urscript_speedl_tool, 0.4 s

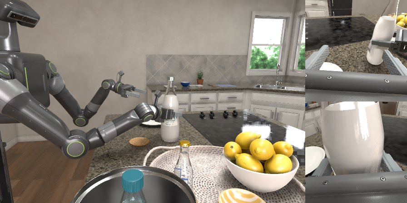R 99 253 928, 65 21 73, 75 0 -66, 81. L -67 182 1081, 94 21 -28, -29 0 -96, 110. Camera 1308, 0 21 98, 100 0 0

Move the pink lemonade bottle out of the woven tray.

speedl(in_tool([-0.005, -0.001, 0.000, 0.00, 0.00, 0.00]), a=5) # right
rq_move(89) # right
speedl(in_tool([0.000, 0.000, 0.000, 0.00, 0.00, 0.00]), a=5) # left
rq_move(0) # left
